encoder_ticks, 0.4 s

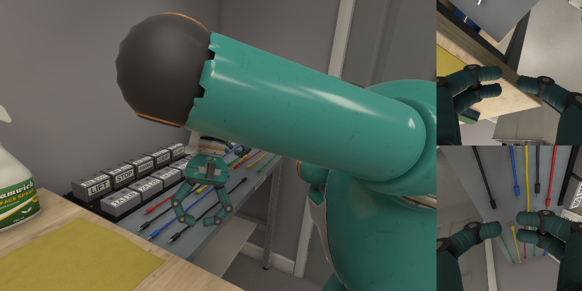R joints 119 56 -88 122 -80 101 -67, 389 -170 977, 5 -40 -91, 90 -37 21, 16, tips 0 -17 129, 12 16 130, -12 16 130. L joints 120 56 -95 123 -83 94 -66, 386 174 939, 3 39 -92, -90 -38 -19, 16, tips 0 17 130, 12 -16 130, -12 -16 130. Torso joints 439. Base. Camera 246 572 1262, 24 -91 -33, -96 -26 3
3407,2687,1048,3434,1138,3192,1290,16,0,-17,129,12,16,130,-12,16,130,3411,2680,964,3445,1108,3112,1301,16,0,17,130,12,-16,130,-12,-16,130,439,0,0,2048

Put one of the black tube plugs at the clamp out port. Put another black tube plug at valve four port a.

3367,2697,1010,3468,1121,3188,1399,16,0,-16,128,12,16,130,-12,16,130,3402,2600,951,3369,1051,3125,1209,16,0,17,130,12,-17,131,-12,-17,131,439,0,0,2048
